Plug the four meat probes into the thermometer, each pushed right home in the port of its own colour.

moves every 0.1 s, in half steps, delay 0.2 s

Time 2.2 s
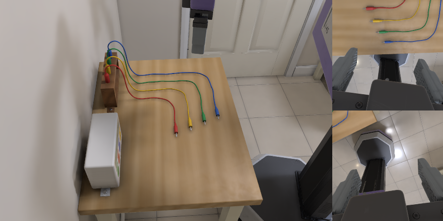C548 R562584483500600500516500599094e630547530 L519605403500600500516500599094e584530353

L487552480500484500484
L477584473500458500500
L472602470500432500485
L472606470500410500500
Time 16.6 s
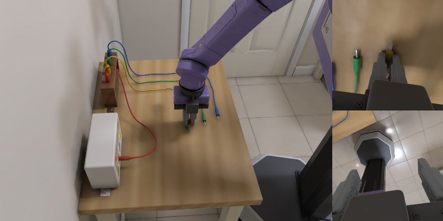C548 R562584483500600500516500599094e630547530 L515671392500600500400500496009e565550381

L431490459500602500500
L431496459500606500500
L434498462498606500500
L434496464498606500500
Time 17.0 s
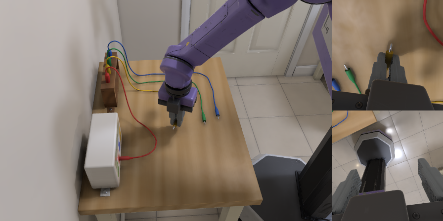C548 R562584483500600500516500599094e630547530 L505666386500600500408500540009e561550371

L434496464500606502500
L428498464500604502500e464552435
L419500463500596502500
L419502470500570500500
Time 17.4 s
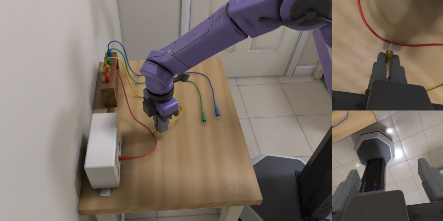C548 R563584483500600500516500599094e630547530 L493665380500600500448500586009e554557361

L426504481500542500500
L446504490
L464504496
L482502500
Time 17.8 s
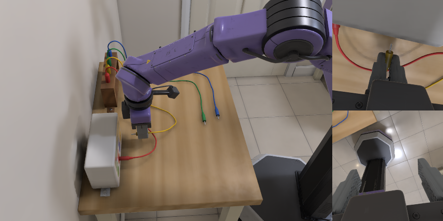C548 R562584483500600500516500599094e630547530 L480666375501600500491500600009e549567353

hold
L498500500
hold
hold
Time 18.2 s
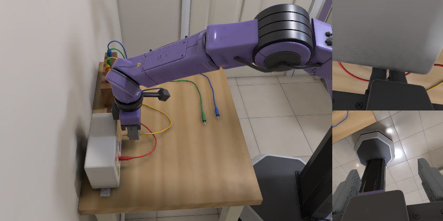C548 R562584483500600500516500599094e630547530 L476666375500600500493500600009e547572354

L498500499
L493500497
L491500496
L487500497
L487498499
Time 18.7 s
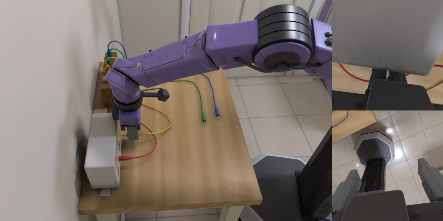C548 R562584483500600500516500599094e630547530 L475666375500600500493500600009e547572354

L485498499
L485498499
L484498500
L484498500
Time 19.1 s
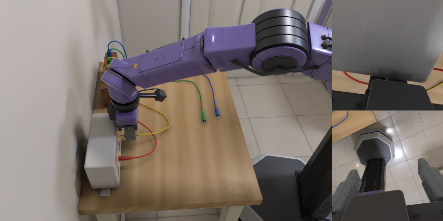C548 R563584483500600500516500599094e630547530 L473666374500600500493500600009e546574354

L483498498
L481500498
L479500499
L479498497
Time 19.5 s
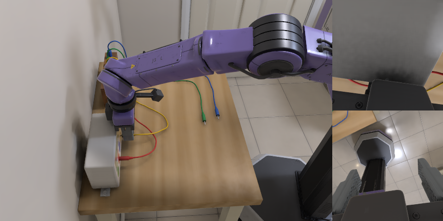C548 R563584483500600500516500599094e630547530 L472666374501600500493500600009e545577355

L477498497
L472498496
L496502499500500502500
hold
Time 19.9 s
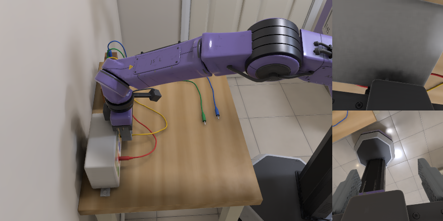C548 R563584483500600500516500599094e630547530 L471666374502600500494500600009e545580356

hold
hold
hold
hold
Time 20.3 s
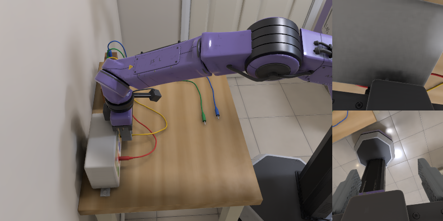C548 R563584483500600500516500599094e630547530 L471666374502600500494500600009e545578356

L498502500500500500500
hold
hold
hold
L498502500500500500519
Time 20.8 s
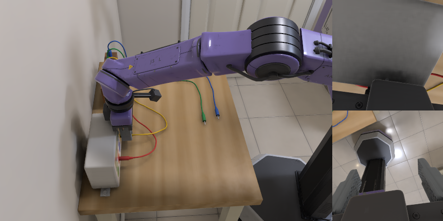C548 R563584483500600500516500599094e630547530 L471666374502600500494500600009e545578356

hold
hold
hold
hold
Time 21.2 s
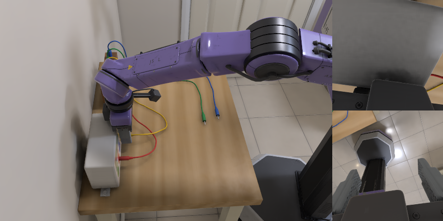C548 R562584483500600500516500599094e630547530 L470666374502600500494500600028e545578356

hold
L504476501499500504500
L511456502499498504500
L532446505499496504500
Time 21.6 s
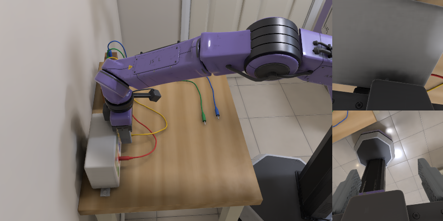C548 R563584483500600500516500599094e630547530 L471666374502600500494500600028e545578356

L559454507500488500500
L590468518500466500500
L609482526500442500500
L613494535500420500500
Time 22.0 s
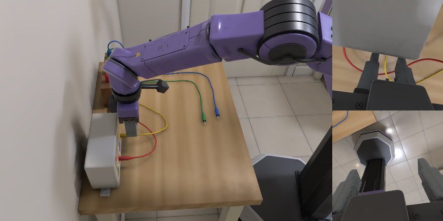C548 R562584483500600500516500599094e630547530 L476659375499600500490500599028e548568354

L606502541501408498504
L599506546501402498500
L596510549501400498497
L594512550500400498500
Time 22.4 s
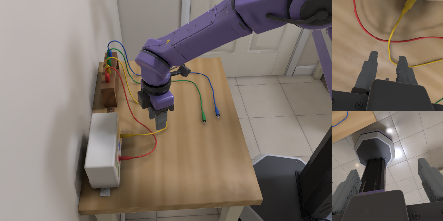C548 R563584483500600500516500599094e630547530 L494657381499600500449499586032e557553358

L593514548500400498500
L594514550500400500500e554472572
L594514550500404500500e554476565
L592522548500420500500e542484550
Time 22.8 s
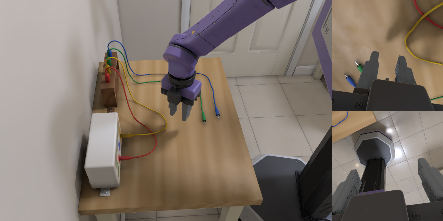C548 R562584483500600500516500599094e630547530 L510659389499600500410500544029e566545371

L582532542500438500500e526492533
L561542531502462500500e501506514
L535544518e487514507
L516534508501494498500
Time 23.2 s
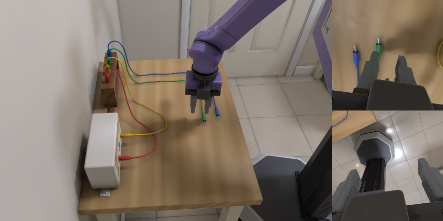C548 R563584483500600500516500599094e630547530 L525663397499600499400499500029e573542380

hold
hold
L500500500
hold
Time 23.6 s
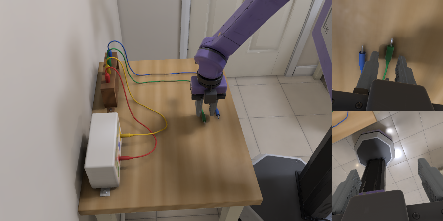C548 R562584483500600500516500599094e630547530 L528669399500600500400500495029e572544381

hold
L498502499
L498506499
L498510500500498500500
L498512500
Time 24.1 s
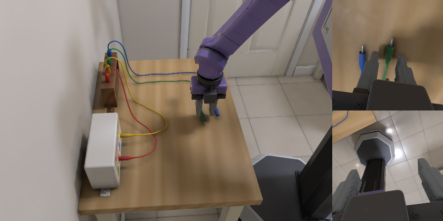C548 R562584483500600500516500599094e630547530 L528669399500600500400500495029e571544381

L498512500
L498512500500498500500
L498512500
L500512500
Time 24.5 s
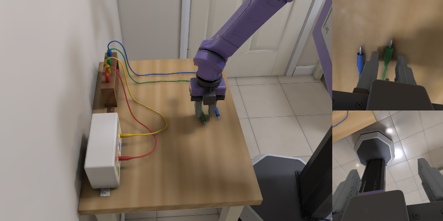C548 R563584483500600500516500599094e630547530 L527670399500600500400500494029e570546382

L500510500
L500508500
hold
L500504500
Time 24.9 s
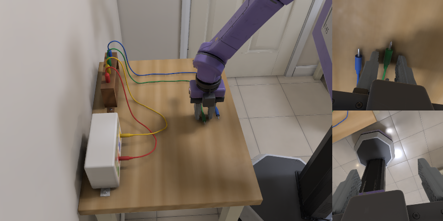C548 R562584483500600500516500599094e630547530 L527672399500600500400500494029e569547382

hold
L500500500500500500470
hold
hold
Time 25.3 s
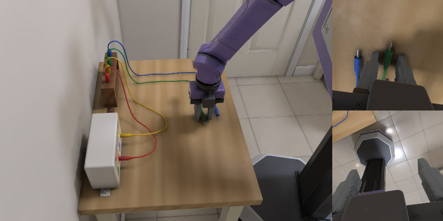C548 R562584483500600500516500599094e630547530 L527673399500600500400500494029e569547382

hold
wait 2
L493480489500502500500
L484464475500506500500
L463458449500520500500
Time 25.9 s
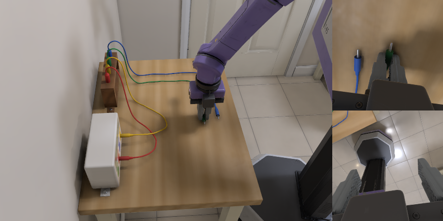C548 R562584483500600500516500599094e630547530 L527673399500600500400500494009e569547382

L446466426500538500500
L431480409500564500500
L428490402500586500500
L425494401498598500500
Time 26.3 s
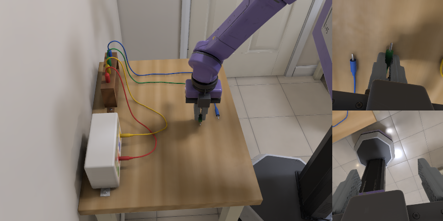C548 R563584484500600500516500599094e630547530 L522667392500600500400500503009e569544376

L425494401498604500500e463528385
L425494400499604502500
L427496400500606502500
L425496399500604500500
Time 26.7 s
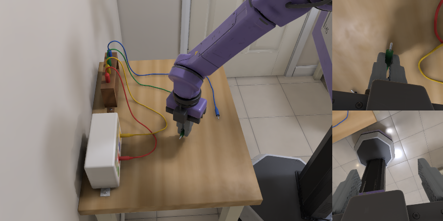C548 R562584483500600500516500599094e630547530 L510666376500600500415500552009e562547359

L422496397498602500500
L417496400498590500500
L413498410499572502500
L416502433500546502500
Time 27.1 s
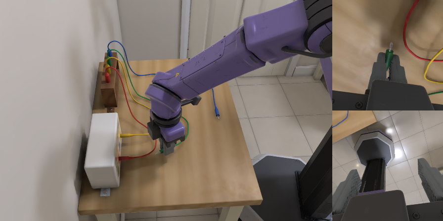C548 R562584483500600500516500599094e630547530 L497665360500600500460500592009e558555340

L424506458500524502500
L442506481500510500500
L459506493
hold
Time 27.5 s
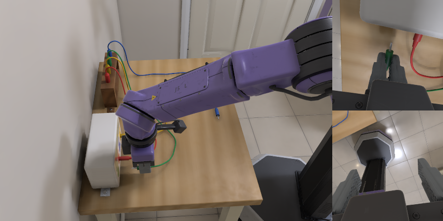C548 R562584483500600500516500599094e630547530 L483665347500600501492499600009e553566333

hold
hold
hold
hold
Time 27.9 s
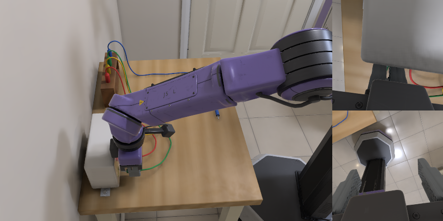C548 R562584483500600500516500599094e630547530 L478666346500600500493500600009e551570334

hold
L496500501
L492500500
L487500499
L487500499
L485500497
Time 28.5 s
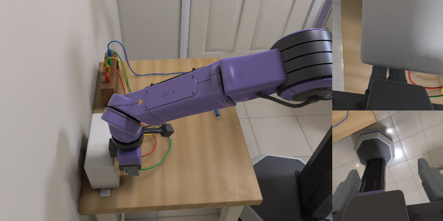C548 R563584483500600500516500599094e630547530 L478666346500600500493500600009e551570335

L487500497
L485500497
L485500499
L483500498499500502500
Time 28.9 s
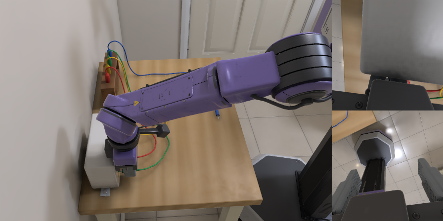C548 R563584483500600500516500599094e630547530 L475666346500600500493500600009e549573336

L483500498
L481500498
L479500497
L477500497
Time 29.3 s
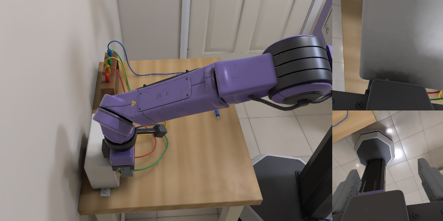C548 R563584483500600500516500599094e630547530 L474666346500600500493500600009e549574337

L479500497
L498502499500500502500
hold
hold
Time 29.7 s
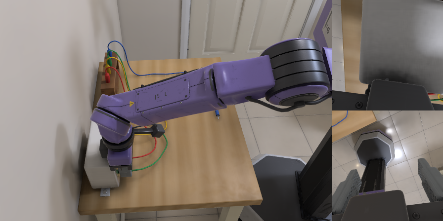C548 R563584483500600500516500599094e630547530 L473666346501600500493500600009e548577338

hold
hold
hold
L498500500500500500500
